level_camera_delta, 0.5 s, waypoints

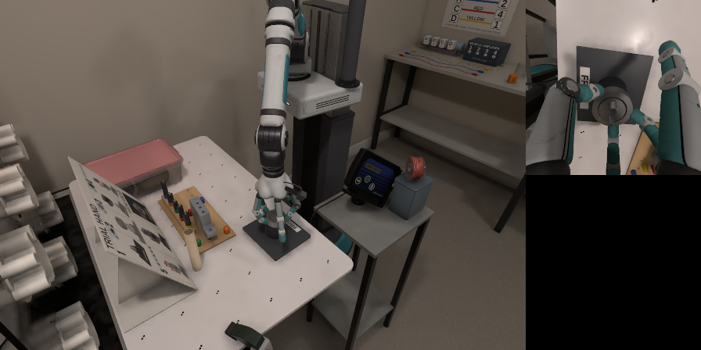R 14 663 685, 2 100 -8, -99 4 15, 51, tips 0 -35 146, 94 -30 144, 19 26 146, -20 27 146, -94 -30 144. Base. Camera 743, -2 60 80, 100 3 0

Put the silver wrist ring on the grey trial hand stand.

R500492500500500500507t500495500i501500500m503504500r497504500l500500500 B500500500
